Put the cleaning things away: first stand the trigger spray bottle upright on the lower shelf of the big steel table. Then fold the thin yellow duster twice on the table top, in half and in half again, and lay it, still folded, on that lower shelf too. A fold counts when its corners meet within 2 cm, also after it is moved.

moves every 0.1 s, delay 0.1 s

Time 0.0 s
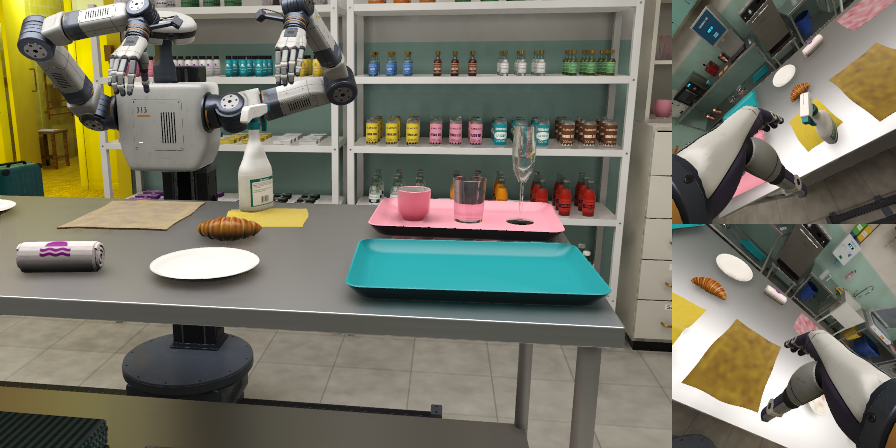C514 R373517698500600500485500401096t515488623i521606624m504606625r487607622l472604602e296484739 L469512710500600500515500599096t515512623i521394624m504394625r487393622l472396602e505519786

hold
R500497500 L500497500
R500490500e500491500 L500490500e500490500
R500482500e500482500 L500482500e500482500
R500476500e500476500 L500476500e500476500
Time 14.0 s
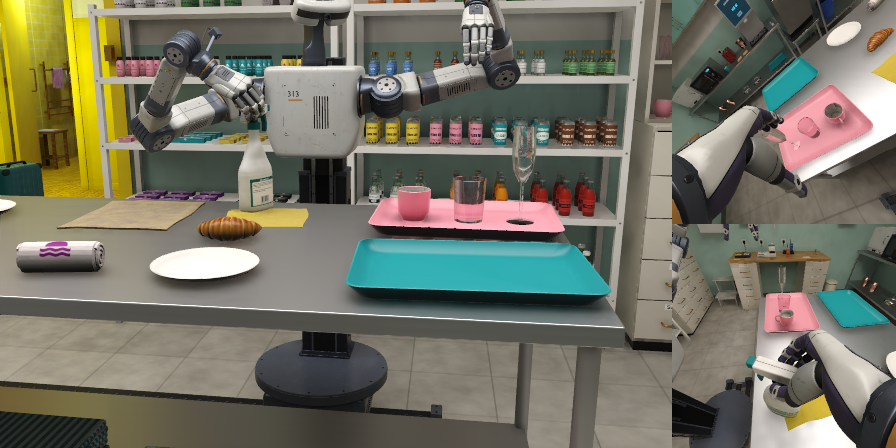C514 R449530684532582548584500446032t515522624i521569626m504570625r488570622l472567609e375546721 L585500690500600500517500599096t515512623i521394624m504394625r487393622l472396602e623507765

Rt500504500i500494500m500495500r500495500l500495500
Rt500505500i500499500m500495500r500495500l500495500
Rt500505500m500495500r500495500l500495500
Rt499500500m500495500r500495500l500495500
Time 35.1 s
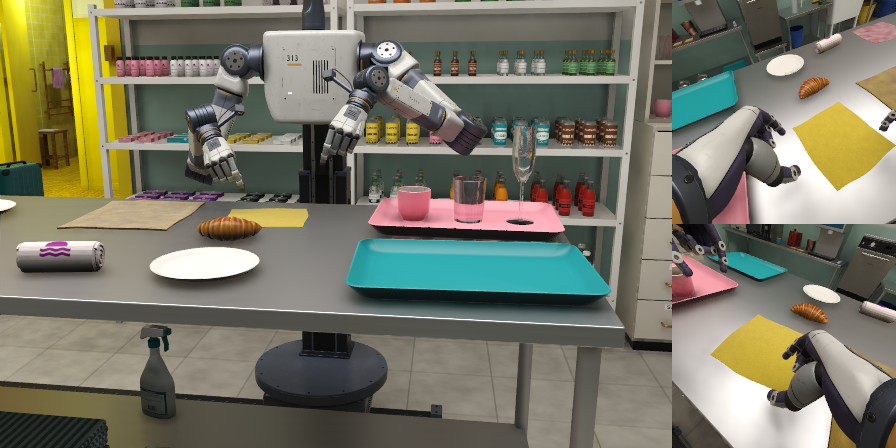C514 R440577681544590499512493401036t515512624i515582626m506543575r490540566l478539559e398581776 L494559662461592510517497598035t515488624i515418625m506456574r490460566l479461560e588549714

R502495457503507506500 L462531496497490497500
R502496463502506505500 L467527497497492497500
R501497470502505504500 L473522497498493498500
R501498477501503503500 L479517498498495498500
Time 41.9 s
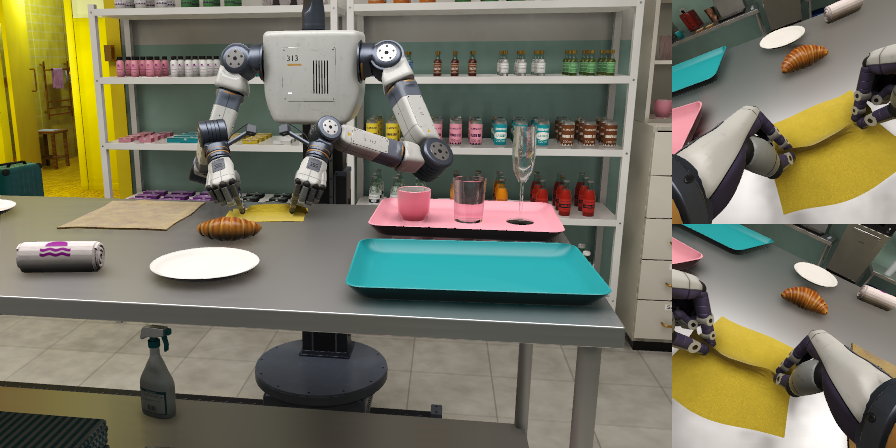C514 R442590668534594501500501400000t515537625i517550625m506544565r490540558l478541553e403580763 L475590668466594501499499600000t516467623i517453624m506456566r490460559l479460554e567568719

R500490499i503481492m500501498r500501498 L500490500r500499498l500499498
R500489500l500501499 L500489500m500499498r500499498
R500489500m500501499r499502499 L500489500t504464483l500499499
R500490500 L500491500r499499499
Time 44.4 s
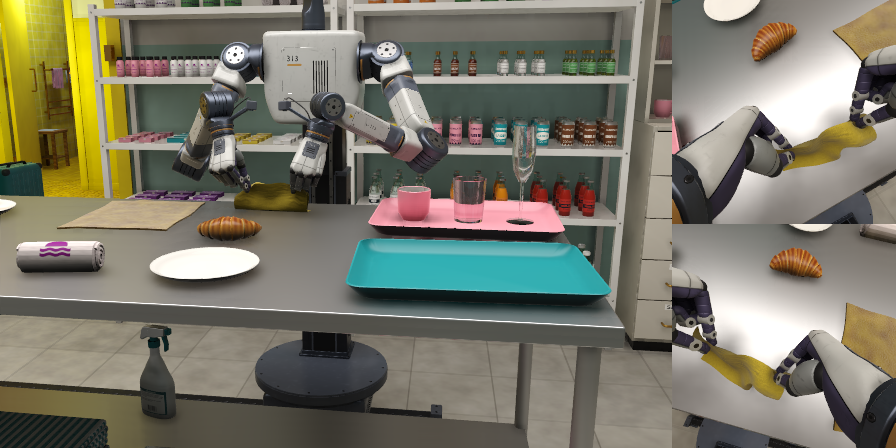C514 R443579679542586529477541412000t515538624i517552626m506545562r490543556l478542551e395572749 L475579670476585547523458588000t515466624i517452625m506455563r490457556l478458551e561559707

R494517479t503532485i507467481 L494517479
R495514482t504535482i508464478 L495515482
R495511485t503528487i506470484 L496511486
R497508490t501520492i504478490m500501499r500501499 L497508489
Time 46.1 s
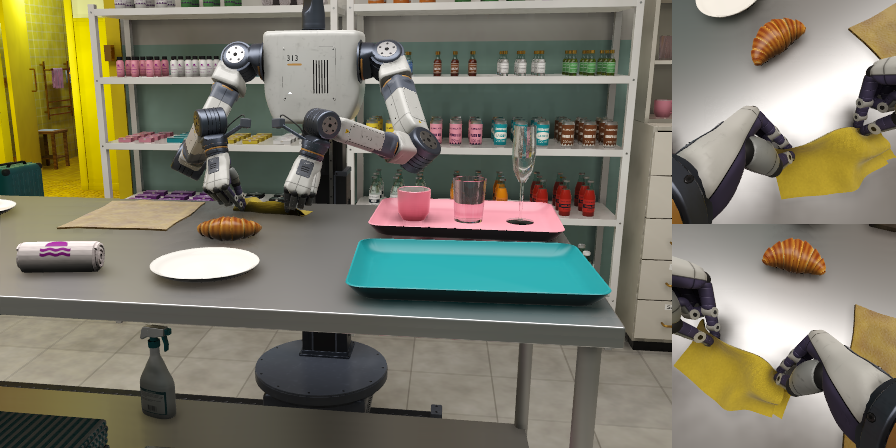C514 R441588671543585530478542412000t515538624i516552626m506545562r490543556l478542551e395571748 L472588660476585547523458588000t515465624i517452625m506455563r490457556l478458551e556559705

R499499497t500499499i500500499m500499505r500499502l501498504 L499498497t501488495i502508495m500501505r500500503l500500502
R499498496t500482500i498523501m500498508r500499505l501498506 L498498496t500512501i499480501m500502508r500502507l501503505
R499498496t499476500i497524500m500500506r500498505l501498507 L498498495t500521501i498474501m500500506r500502508l501503507
R499498495t499478500i498524499m500500503 L499498495t499525502i497468500m500500506
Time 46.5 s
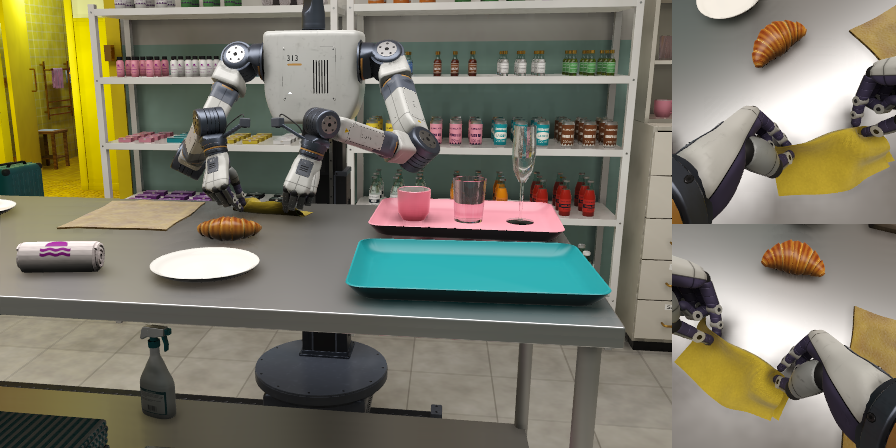C514 R441588670543585530478542412008t516530625i516563627m506543569r490542560l478540555e395570748 L472587659476585547523458588003t516468623i517443625m506457569r490458561l478460555e555558704

R499498495t500489500i500511499m500500502r500500502l501499503 L499498496t499514500i498483499m500500502r500501503l500500504
R499498496t500497500m500500504r500500502l500500501 L499498496t500504500i500494500m500500503r500500502
R499498496i500501500m500500504r500500502l500500501 L499498496i500501500r500500501
R499498496r500500502 L499498496t500499500r500500501
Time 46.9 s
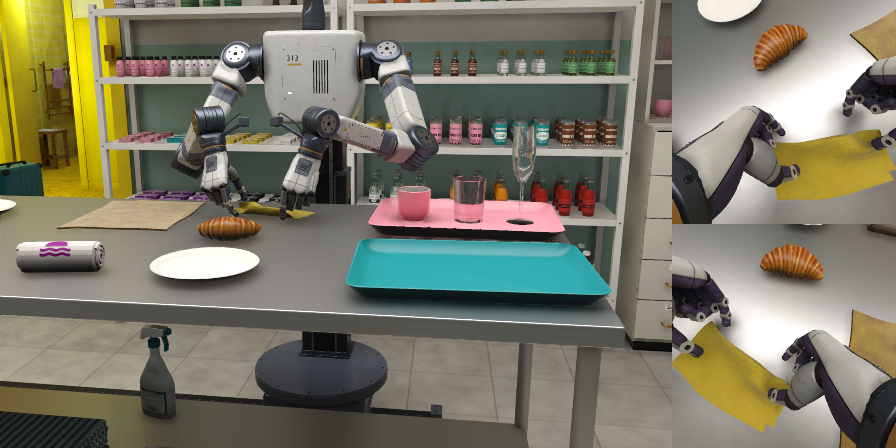C514 R440587668543585530478542412032t515514625i515580626m506543573r490541563l479539559e395570746 L471586657476585547523458588034t515487624i515419625m506456573r490459566l478461560e554557703

R499498496r500500502 L499498496i500501500
hold
Rr500499501
R500500500r500499501
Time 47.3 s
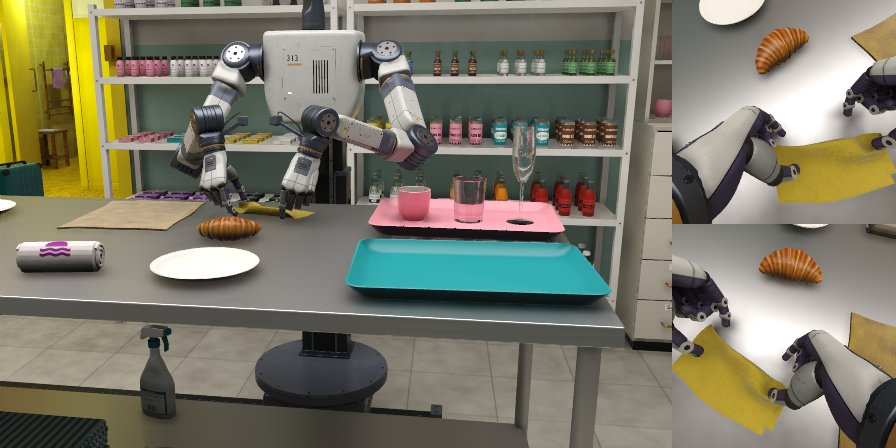C514 R440586667543585530478542412032t515514625i515580625m506543574r490540566l478539560e395569745 L471585656476585547523458588032t515486624i515421625m506456574r490460566l478461560e553557702

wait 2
R499493497 L500493496
R498485495499500501500 L500486494499500500500
R496481500495500502500 L503481497495501502500
R495483508491500503500 L507482504491502503500
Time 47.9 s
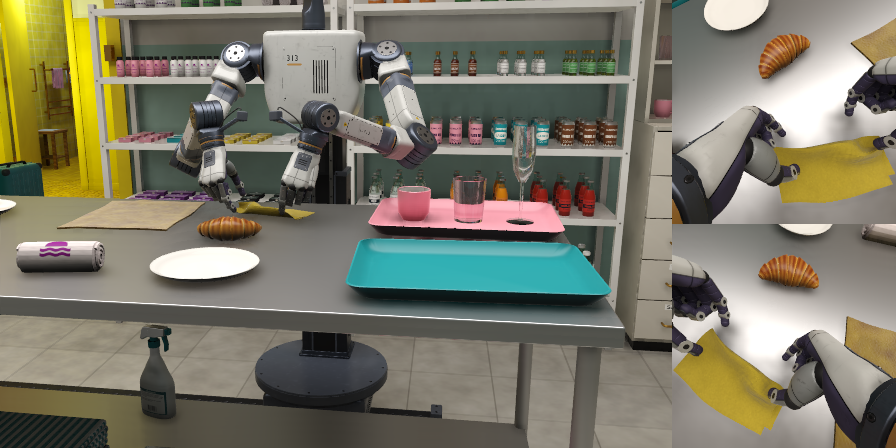C514 R439582666542586529477541411032t515514625i515580625m506543574r490540566l478539560e395568743 L471582654476586546523459588032t515486624i515421625m506456574r490460566l478461560e553555701

R495485515488501503500 L512484509488502503500
R495486517487501504500 L512485511487502504500
R496489515489500503500 L511488510489502504500
R496491512491500503500 L509490508491502503500
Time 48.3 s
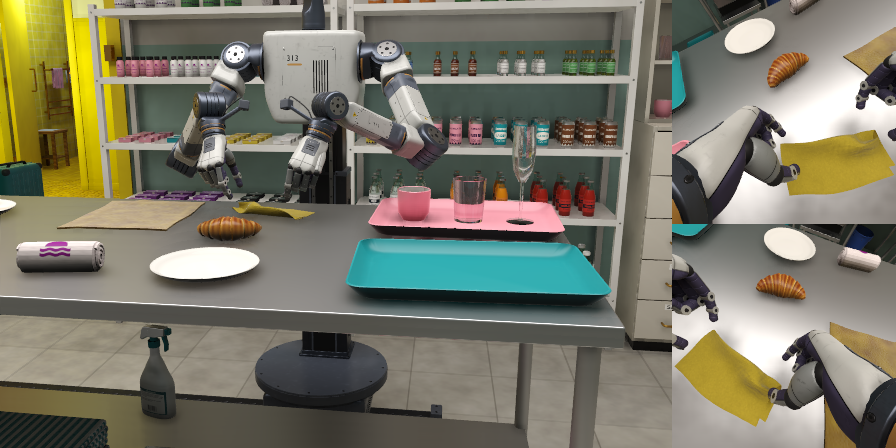C514 R437576671539591513475524406032t515514625i515580625m506543574r490540566l478539560e391569750 L475575657473591531527476593032t515486624i515421625m506456574r490460566l478461560e560556704

R497493509493500502500 L507493506493502502500
R498494507495500502500 L505495505495501502500
R499497504497500501500
L501499501
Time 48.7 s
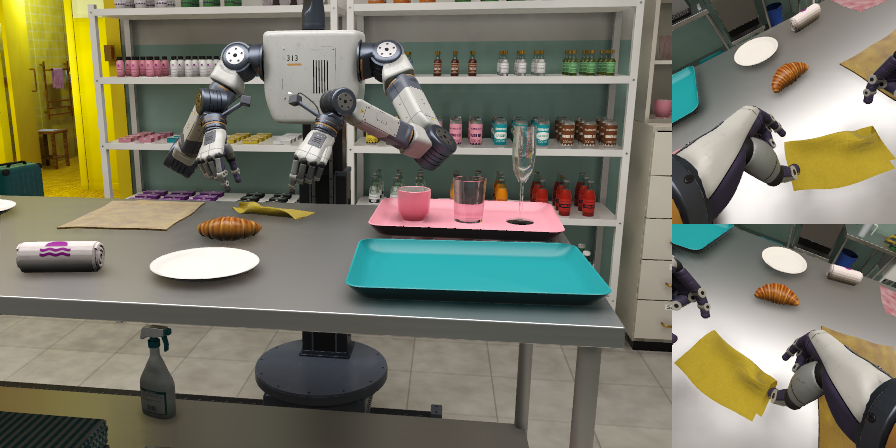C514 R436574674536593504475514404032t515514625i515580625m506543574r490540566l478539560e388570755 L478573659471593523529486595032t515486624i515421625m506456574r490460566l478461560e567558708

hold
hold
R500500500
R500500501500499500500t500505500i500495500
R501500501499496500500
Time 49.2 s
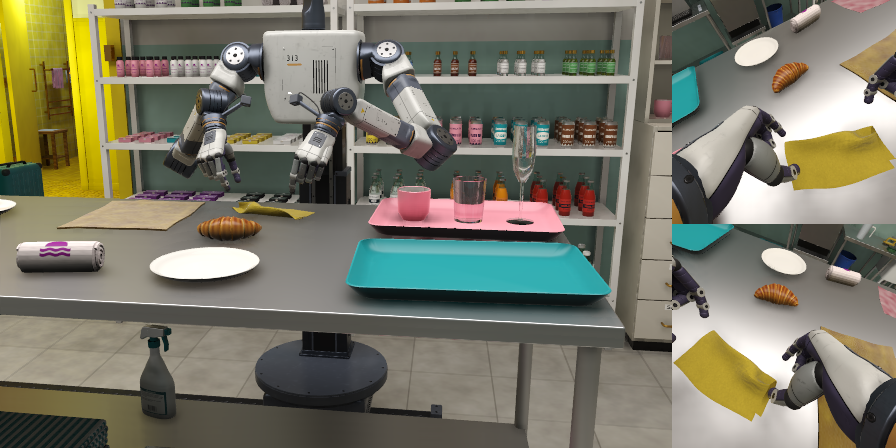C514 R436574674536593504475514404032t515514625i515580625m506543574r490540566l478539560e388570756 L478573659471593523529486594032t515486624i515421625m506456574r490460566l478461560e567558708

R502501502499492501500t500505500i500495500
R502502504498488502500t500504500i500495500
R503502505497485503500t500504499i500496499
R504502505497483503500t501514497i502486497m500500498r500500498l501500498
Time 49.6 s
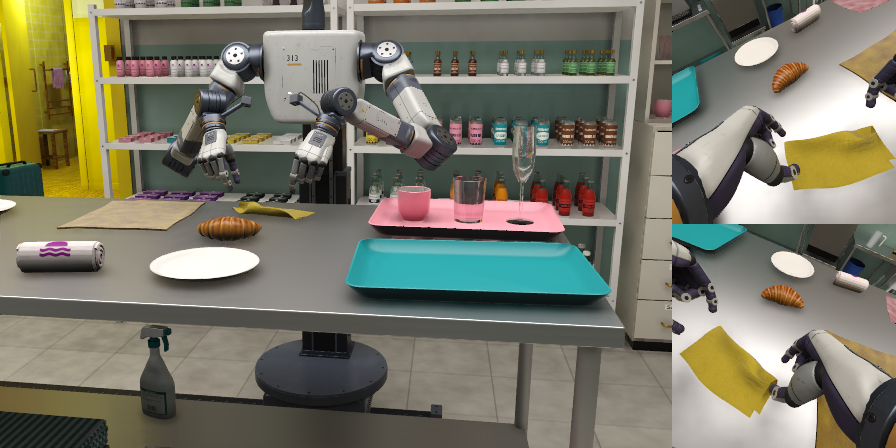C514 R436574675534594506484512402024t515520625i515574626m506543574r490540566l478539560e386570757 L478573659471593523529486594032t515486624i515421625m506456574r490460566l478461560e567558708

R505502505497482503500t500504499i500495499m500500499r500500499l501500500
R504503505497481503500t501510498i501490498m500500498r500500498l500500498
R504503506497480503500t499494502i499506502m500500501r500500501l500500501
R505502506497480502500
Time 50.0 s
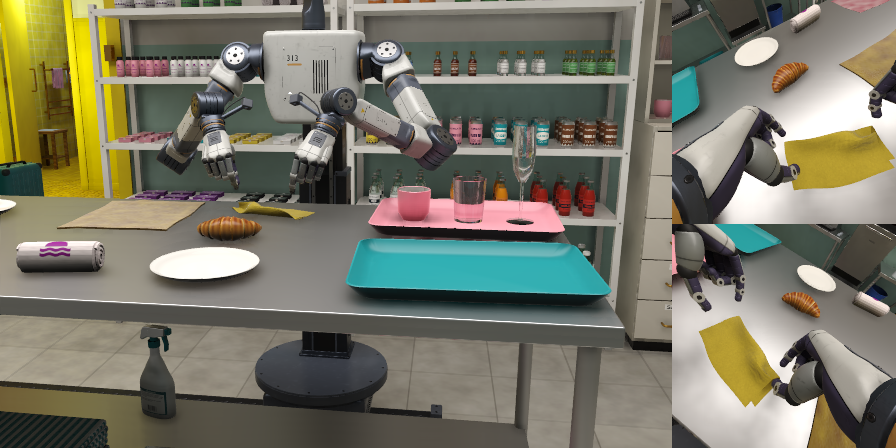C514 R437575678528596510509507401010t516528623i516564624m506543573r490540565l479539559e382568758 L478573660471593523529486594032t515486624i515421625m506456574r490460566l478461560e567558708

R504502506496481502500
R504503506496481503500
R504503506497481503500t500499500
R505502506497481503500
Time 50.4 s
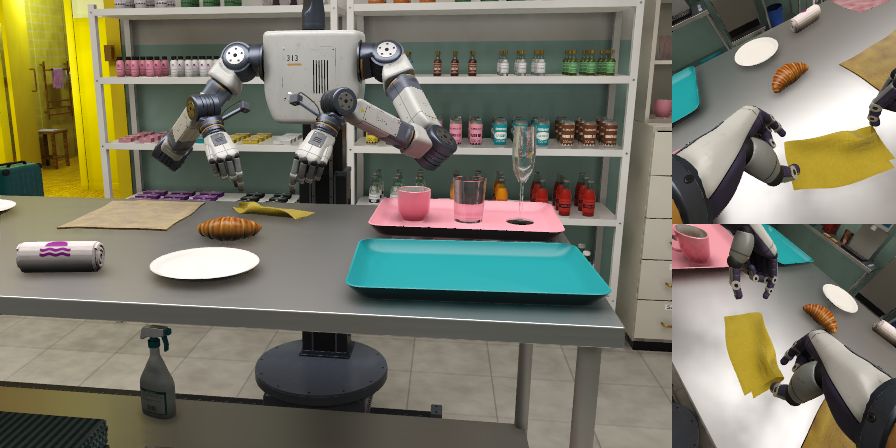C514 R439576680521597511536503407019t515523625i515570626m506543574r490540566l479539560e378565759 L478573660471593523529486594032t515486624i515421625m506456574r490460566l478461560e567558708

R505502506497481503500
R504503506496481503500
R504503506497481503500
R505502506497481503500
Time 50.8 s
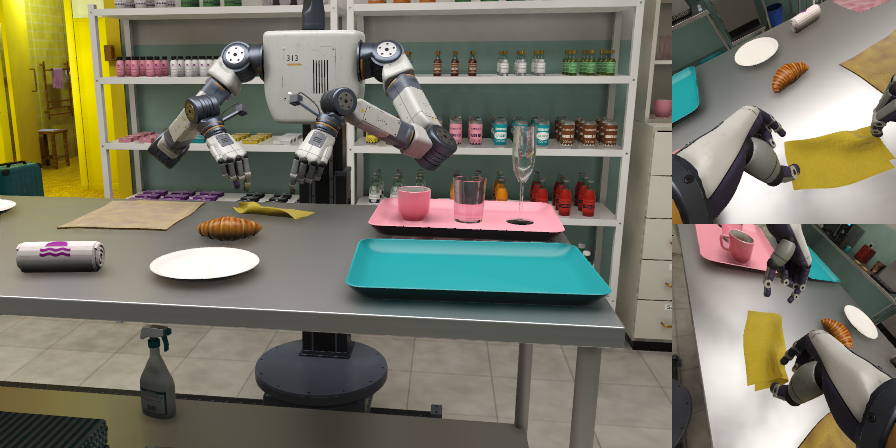C514 R440577683514598511560501420019t515523625i515570626m506543574r490540566l479539560e376563758 L478573659471593523529486594032t515486624i515421625m506456574r490460566l478461560e567558708

R505502506497481503500
R505505507497481502500
R504506506497481502500
R505507506497481502500
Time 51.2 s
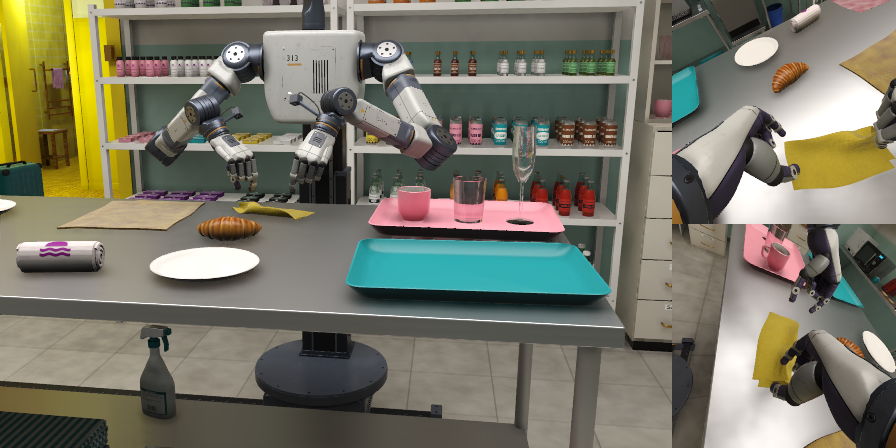C514 R442579685507599510580500439019t515523625i515570626m506543574r490540566l479539560e375561756 L478573659471593523529486594032t515486624i515421625m506456574r490460566l478461560e567558708

R505509506497481501500
R505510505497480501500
R505510505496481501500
R505510505496481501500
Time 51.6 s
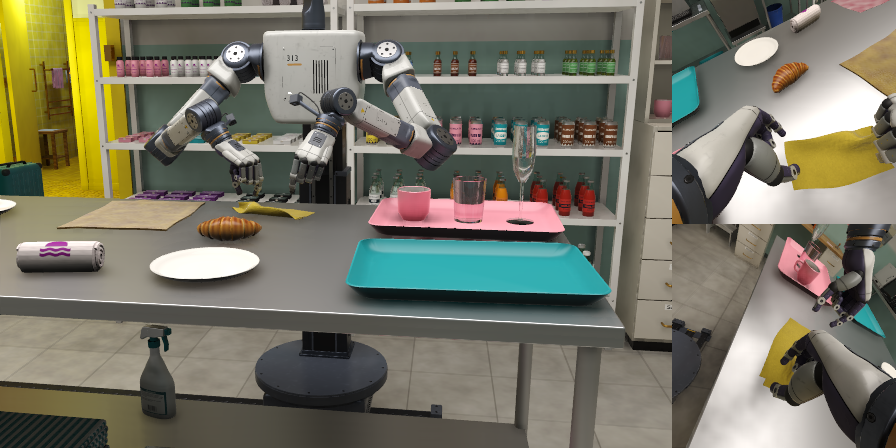C514 R444582688502600506593500464019t515523625i515570626m506543574r490540566l479539560e375560754 L478573660471593523529486594032t515486624i515421625m506456574r490460566l478461560e567558708

R505510505497482501500
R503509504498484501500
R503508504498487501500
R502505503498490500500
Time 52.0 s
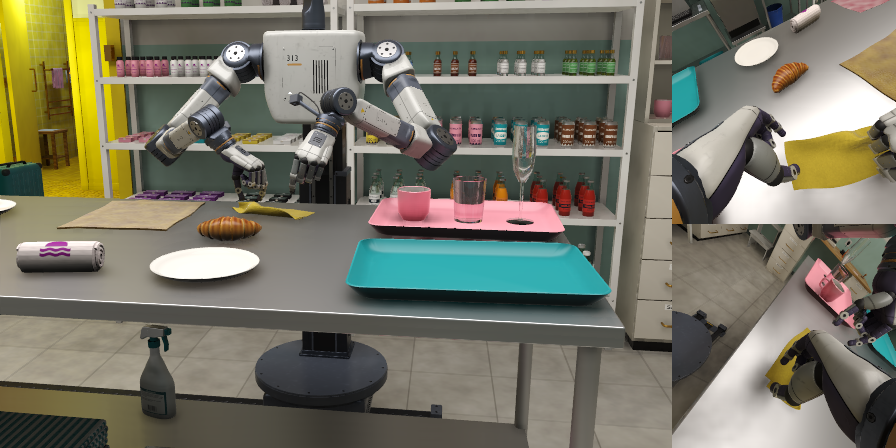C514 R445586690500600502599500489019t515523625i515570626m506543574r490540566l479539560e376560752 L478573660471593523529486594032t515486624i515421625m506456574r490460566l478461560e567558708

R502504502499492500500
hold
hold
hold
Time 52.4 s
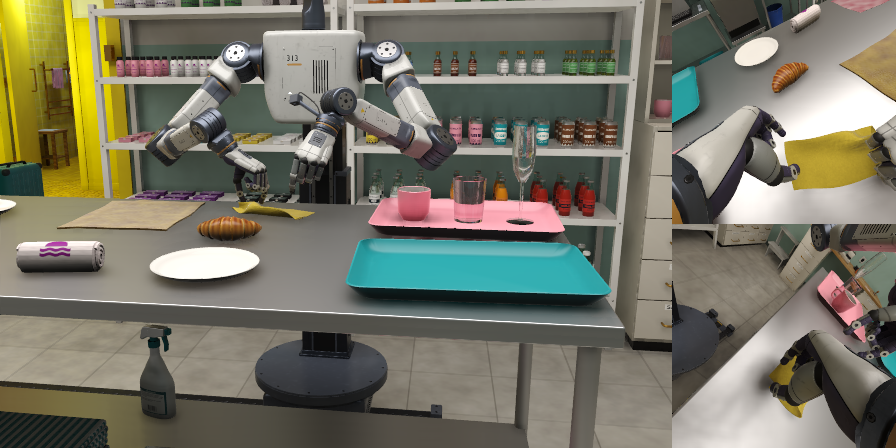C514 R446588690500600500600500501019t515523625i515570626m506543574r490540566l479539560e377560751 L478573660471593523529486594032t515486624i515421625m506456574r490460566l478461560e567558708

R501502498
R502505496
hold
hold
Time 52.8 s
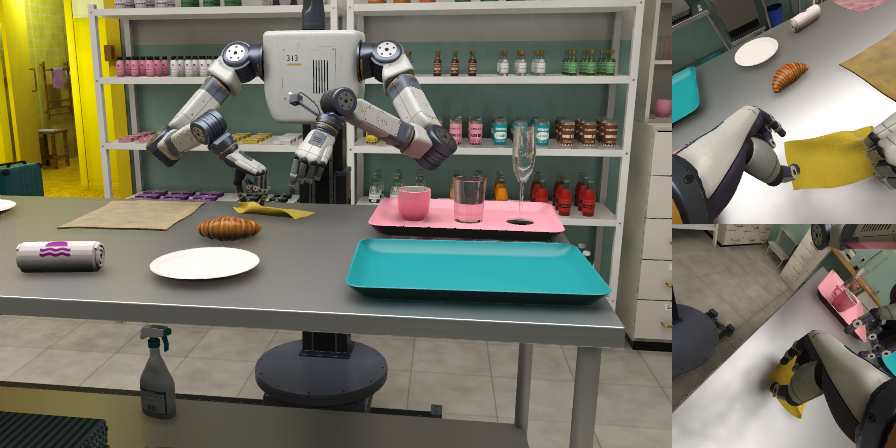C514 R447589690500600500600500500019t515523625i515570626m506543574r490540566l479539560e378561750 L478573660471593523529486594032t515486624i515421625m506456574r490460566l478461560e567558708

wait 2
R500501500
R500502500
R500503500
R500503500
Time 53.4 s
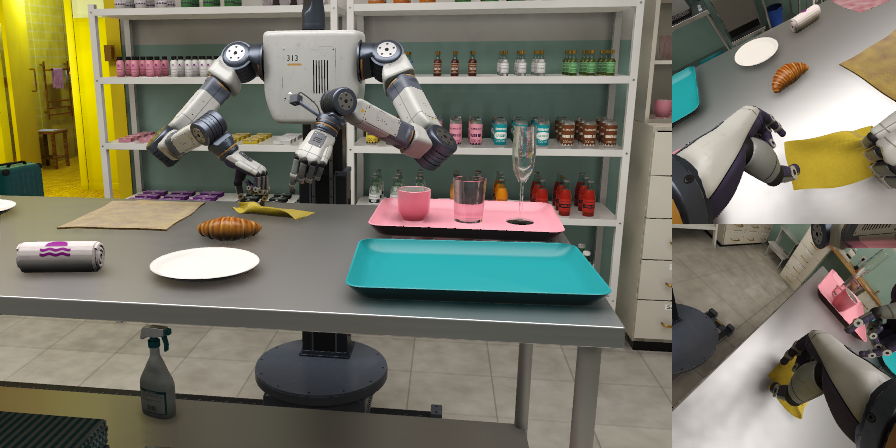C514 R447590689500600500600500500019t515523625i515570626m506543574r490540566l479539560e378561750 L478573660471593523529486594032t515486624i515421625m506456574r490460566l478461560e567558708

R500503500
R500504500
Ri499501500
R499503500
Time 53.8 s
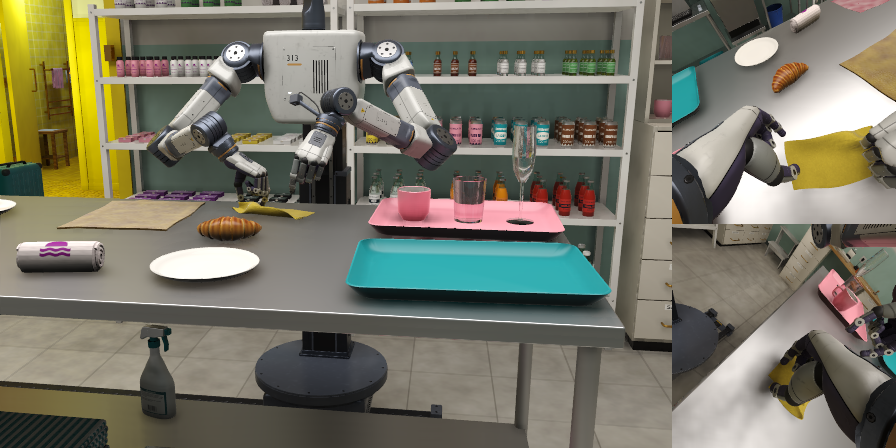C514 R447590689500600500600500500019t515522625i515570626m506543574r490540566l479539560e378561751 L478572660471593523529486594032t515486624i515421625m506456574r490460566l478461560e567558708

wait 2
Rt500506500i500495500
R498503500
R497503500t500506500i500495500
R496503500t501513496i502486496m500500499r500500499l500500499
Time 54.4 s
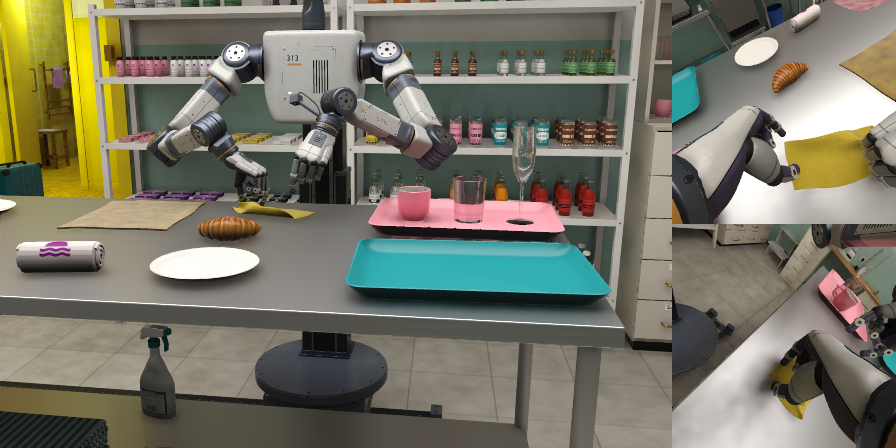C514 R447590689500600500600500500014t515526625i515568626m506543574r490540566l479539560e378561751 L478573660471593523529486594032t515486624i515421625m506456574r490460566l478461560e567558708

R496503500t503524492i504476492m500500497r500500497l500500497
R497502500t503522492i504478492l501500497
Rt501510497i501492497m500500497r500500497
R499501500t500502500i500499500m500500497r500500497l501501498
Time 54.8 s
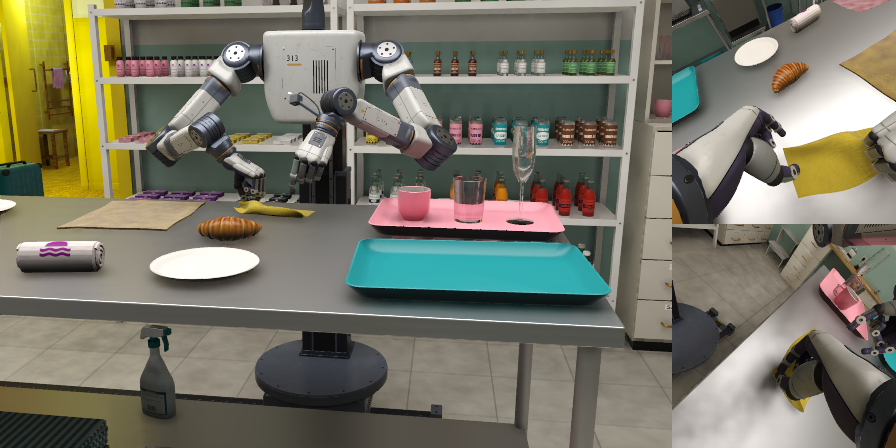C514 R445591689500600500600500500000t516542621i517551621m506543571r490540563l479539557e377561751 L478573659471593523529486594032t515486624i515421625m506456574r490460566l478461560e567558708

R500502500t500500501i500501501m500500497l501501498
Rt500498501i499503501m500500497r500500497l500500498
Rt500497502i499503502m500500497l500500498
Rt500496502i499504502r500501498l500501498
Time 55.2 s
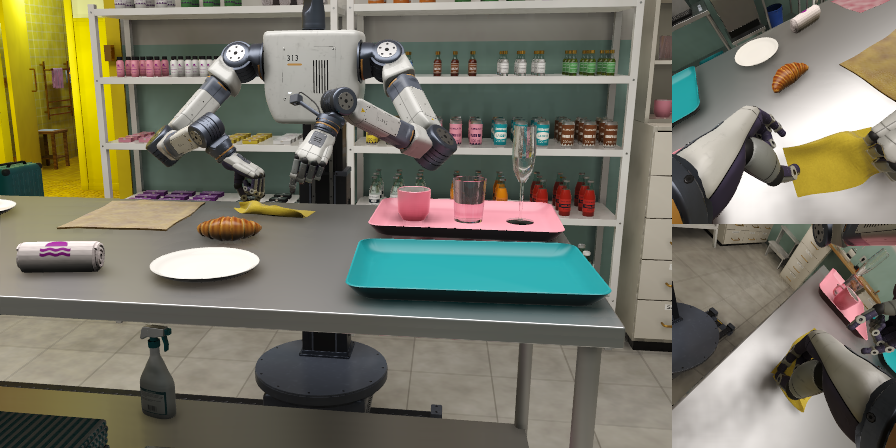C514 R445591689500600500600500500000t516541622i517553622m507544568r490540560l479540555e377561751 L478572660471593523529486594032t515486624i515421625m506456574r490460566l478461560e567558708

Rt500495502i499505502m500501500r500502500l500501500
Ri499504502m500500502r500501501l500500501
Ri499505502m500500503r500500503l500499503
R499501499m500500503
R499499499m500500503r500499503l500499502
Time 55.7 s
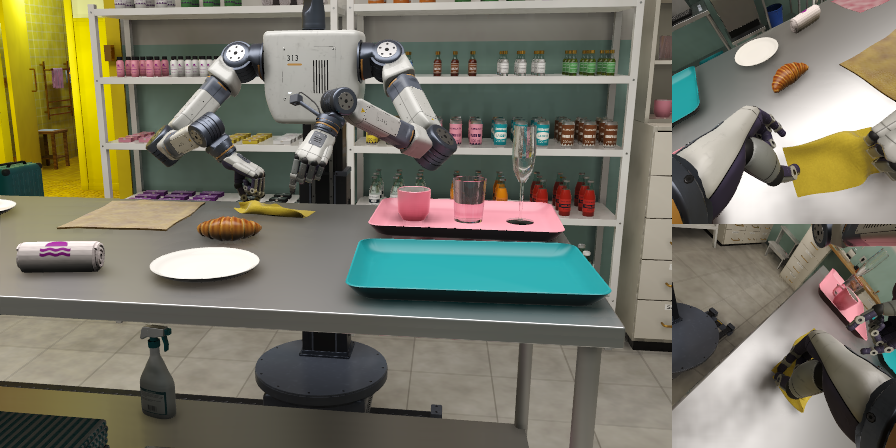C514 R445591689500600500600500500000t516539623i517554624m507544569r490541561l478540555e377561751 L478572660471593523529486594032t515486624i515421625m506456574r490460566l478461560e567558708

R500497499t499497501l501500502
R500496500m500500502r500500502
Rt500493501i499508501m500499503r500500502l500500502
Ri499507500m500500502
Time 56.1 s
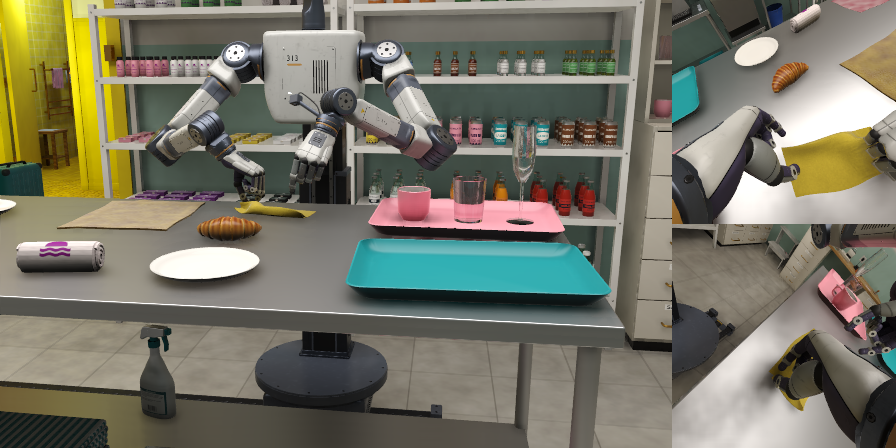C514 R445590689500600500600500500001t515535624i516558625m507544572r491540564l479540558e377560751 L478573659471593523529486594032t515486624i515421625m506456574r490460566l478461560e567558708

R500499500i499505500m500500502r500500502l500500502
Rt500498500
Rt500498500i500502500
R500494500t500490500i500510500 L506497500499500501500
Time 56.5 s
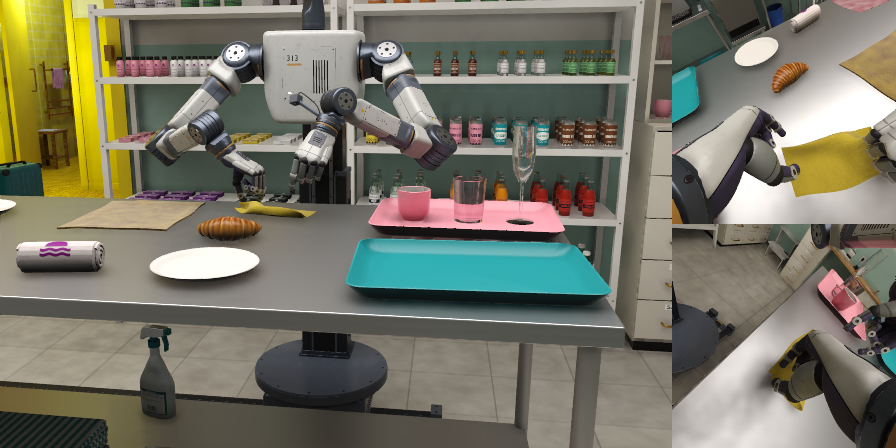C514 R445589689500600500600500500009t515530624i515564625m507544574r491540566l479539560e377560751 L478573659471593523529486594032t515486624i515421625m506456574r490460566l478461560e567558708

R501485500 L514493501498501502500
R505480496500503500500t500492500 L524487502498501503500
R510482491500508500500 L530483502497501503500
R516487485500512500500 L535481503496501504500
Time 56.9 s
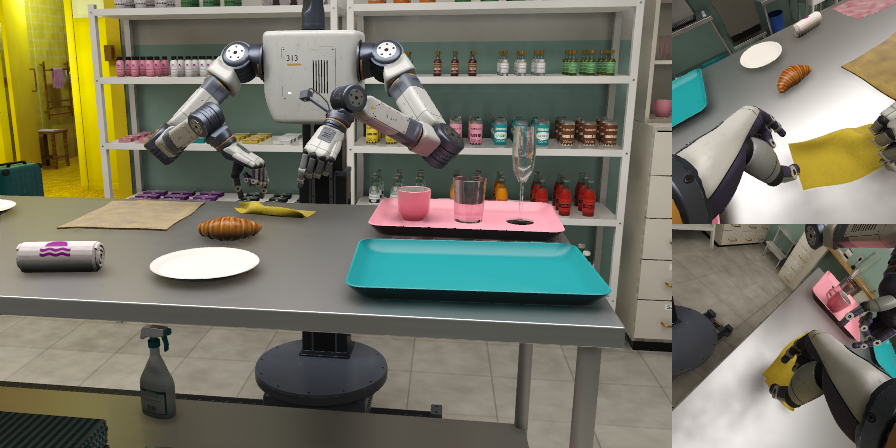C514 R446583688500600500600500497024t515520625i515574625m507544574r491540566l479539560e377559749 L485569660469593521531489595032t515486624i515421625m506456574r490460566l478461560e572557710

R521492482500514500500 L537482505496502504500
R523495481500516500500 L538483508497502504500
R522496481500516500500 L537484511498501504500
R519496483499514500500 L532486512498500504500
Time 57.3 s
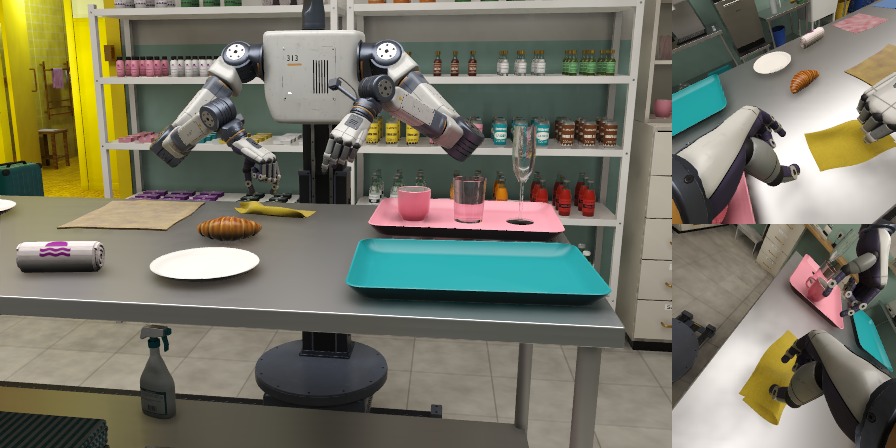C514 R455580681500600501597500477024t515519625i515574625m507544574r491540566l479539560e382560744 L500561663464592516533496594032t515486624i515421625m506456574r490460566l478461560e587553717

R517497485499512500500 L527488512
R513498488500510500500 L521492511499501502500
R510498491500508500500 L516494508
R506499494 L509497505500500501500
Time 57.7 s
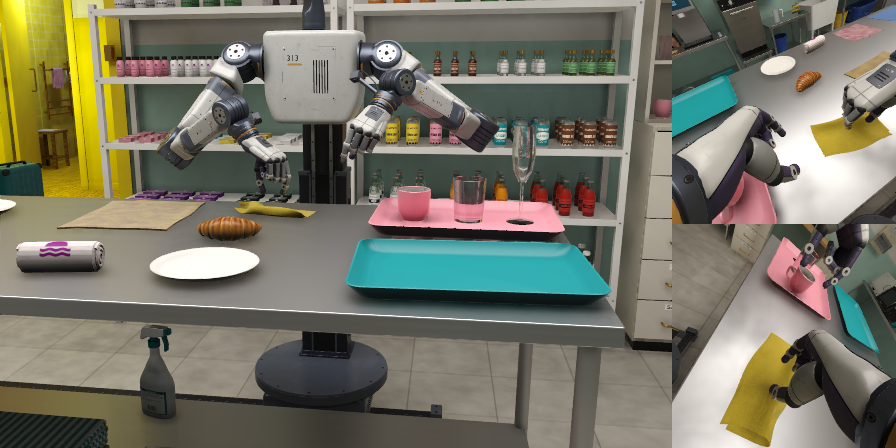C514 R461579676500600500592500461024t515519625i515574625m507544574r491540566l479539560e388561739 L510557668461591514534500594032t515486624i515421625m506456574r490460566l478461560e599548726

hold
L500500501
hold
R500500500500501500500
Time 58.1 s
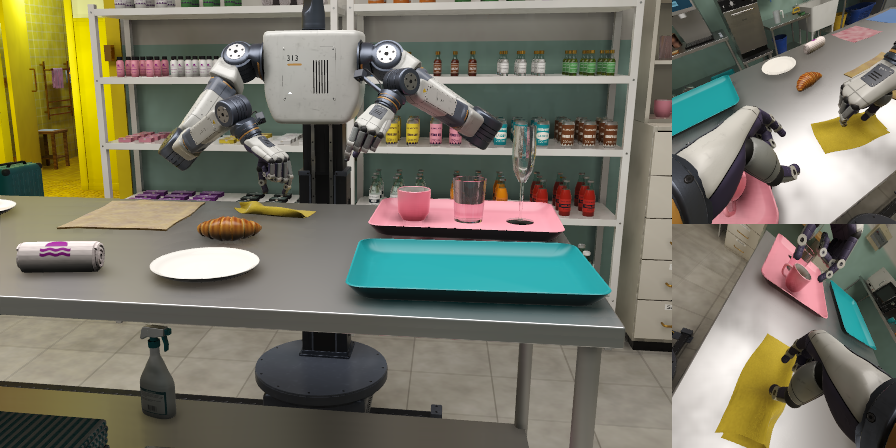C514 R463579675500600500591500459024t515519625i515574625m507544574r491540566l479539560e390561738 L511556669460591514533500594032t515486624i515421625m506456574r490460566l478461560e602547729

hold
R500500500500500500500
R500502500
R499510499
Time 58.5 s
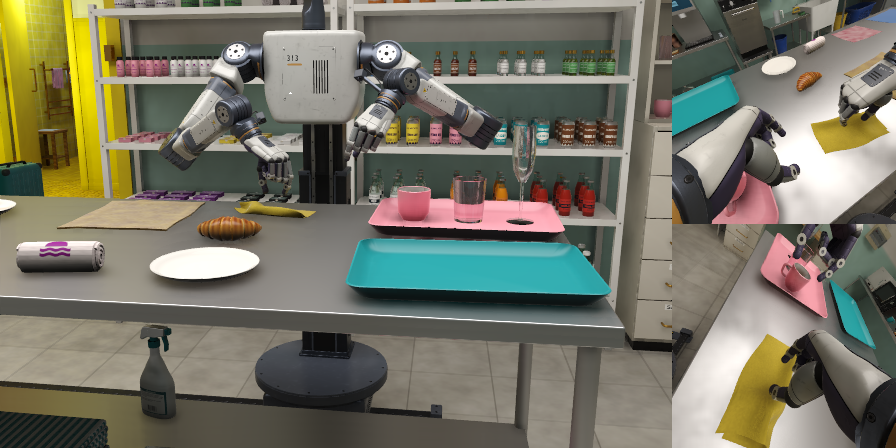C514 R463579675500600500591500459024t515519625i515574625m507544574r491540566l479539560e390561738 L511556669460591514533500594032t515486624i515421625m506456574r490460566l478461560e602547729

R498517499
R498520498
R499518498
R499515498
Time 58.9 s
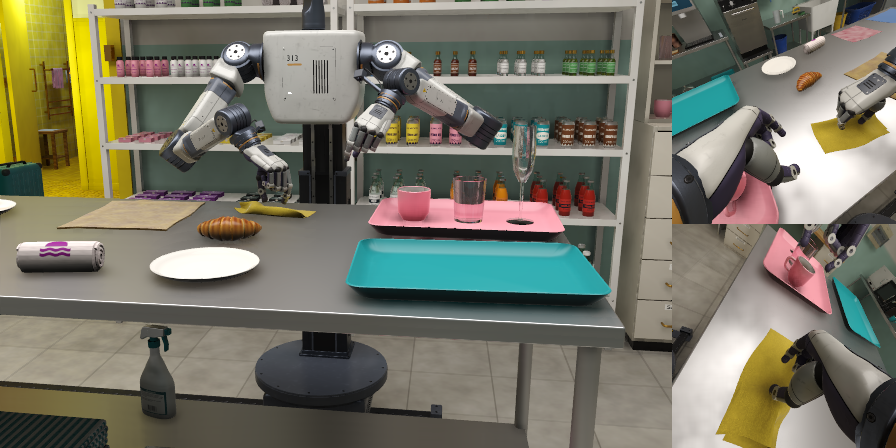C514 R462585674500600500591500459024t515519625i515574625m507544574r491540566l479539560e390563740 L511556669460591514533500594032t515486624i515421625m506456574r490460566l478461560e602547729

R499510499
R499505499
hold
R500500500
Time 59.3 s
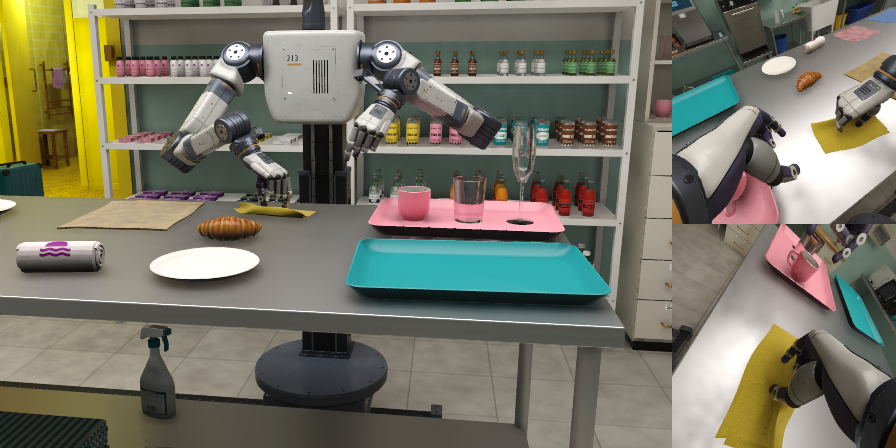C514 R462589674500600500591500459024t515519625i515574625m507544574r491540566l479539560e390564742 L511556669460591514533500594032t515486624i515421625m506456574r490460566l478461560e602547729

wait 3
R500502500
R500504500
R500505500
R500505500
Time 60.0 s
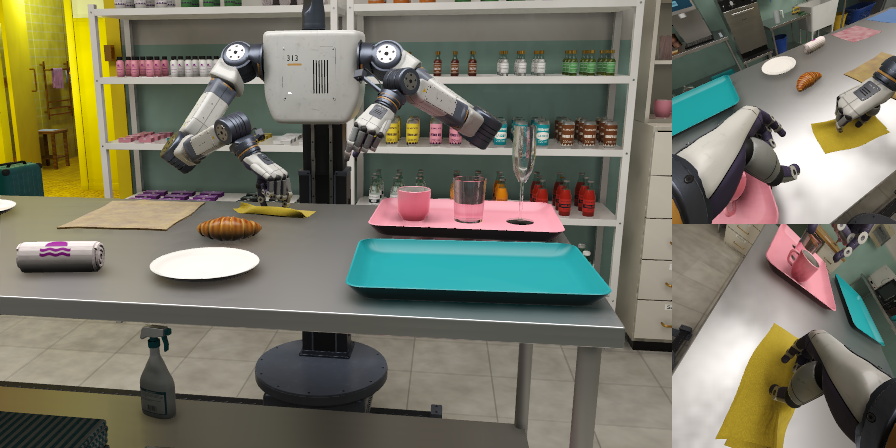C514 R462590674500600500591500459024t515519625i515574625m507544574r491540566l479539560e390564742 L511556669460591514533500594032t515486624i515421625m506456574r490460566l478461560e602547729

R500505500
R500506500
hold
hold
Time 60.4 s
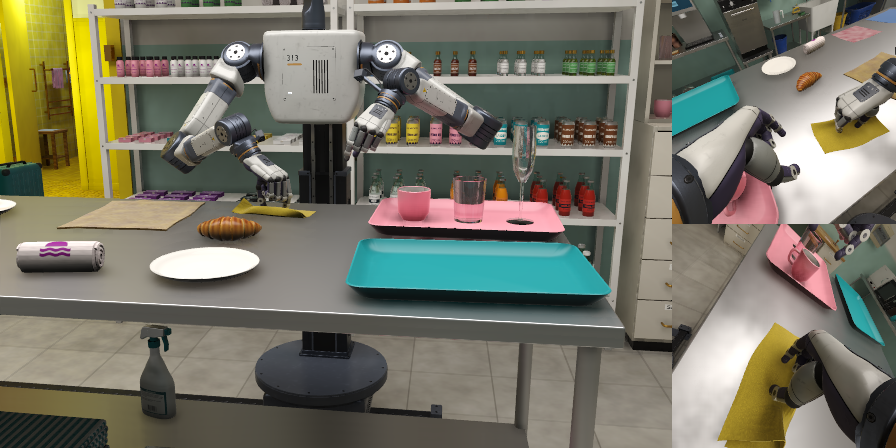C514 R462590674500600500591500459025t515519624i515574625m507544574r491540566l479539560e390564742 L511556669460591514533500594032t515486624i515421625m506456574r490460566l478461560e602547729

hold
R499506501t500501500
R499506505501503500500i500501501
R498506510501507500500
R498506517501510500500
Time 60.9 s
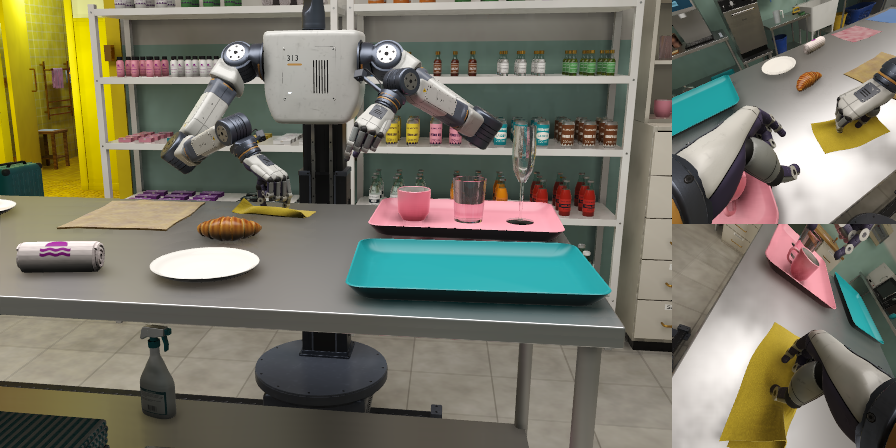C514 R462590674500600500590500456024t514520624i515575626m507544574r491540566l479539560e390565743 L511556669460591514533500594032t515486624i515421625m506456574r490460566l478461560e602547729

R497506522501512500500
R497506525501514500500
R497506526501516500500t501499500
R497506526502516501500i501498499
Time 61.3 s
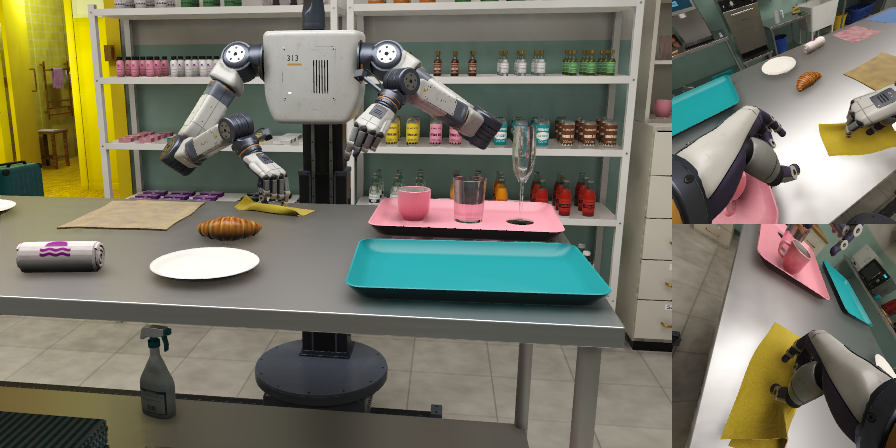C514 R461590683501600499580499441024t514521624i515576626m507544574r491540566l479539560e387568751 L511556669460591514533500594032t515486624i515421625m506456574r490460566l478461560e602547729

R497506525502515501500t502497500i501497499
R498506522501513501500t502497501
R498505519501511500500
R498505515501508500500t502496501i500498500
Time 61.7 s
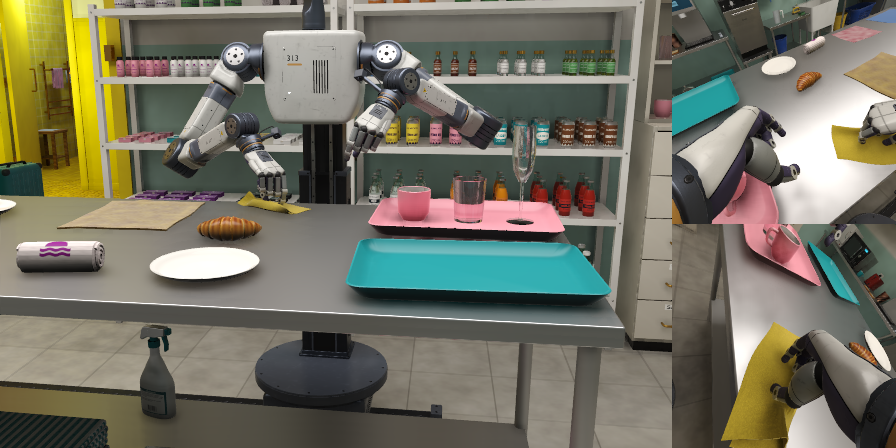C514 R460590691500600499567499426023t514521624i515574625m507544574r491540566l479539560e386571760 L511556669460591514533500594032t515486624i515421625m506456574r490460566l478461560e602547729

R498506511501506500500
R499506506
Rt503495501
hold
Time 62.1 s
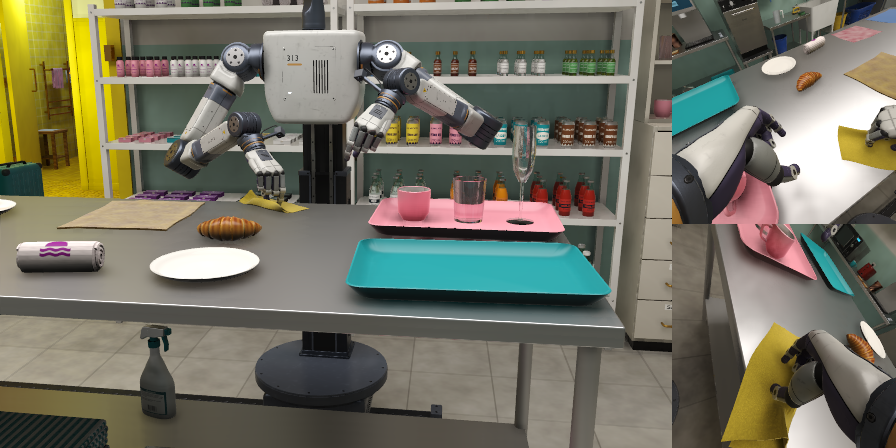C514 R459590695500600500562500421023t515520624i515574625m507544574r491540566l479539560e386572764 L511556669460591514533500594032t515486624i515421625m506456574r490460566l478461560e602547729

Rt503495501
Rt502494501i500501501
R499499502t502481500i500514501
R499488502t502479499i500517500
R496480504496500499500t501481499i500516499
R491478510491499497500t499498499i500503499
